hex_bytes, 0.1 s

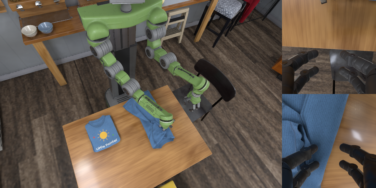R 275 1166 418, 24 95 21, 72 -32 62, 40, tips 19 -28 147, 18 28 147, -18 28 147, -18 -28 147. L 425 1036 514, 5 99 -9, -43 10 90, 40, tips 18 28 147, 18 -28 146, -18 -28 146, -18 28 146. Base. Camera 1205, 6 86 50, 100 -6 0

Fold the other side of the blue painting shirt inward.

80681C7CE800800800ADF800800800800800800800800800800800800800800800800800800AE7800800800800800800800800800800800800800800800
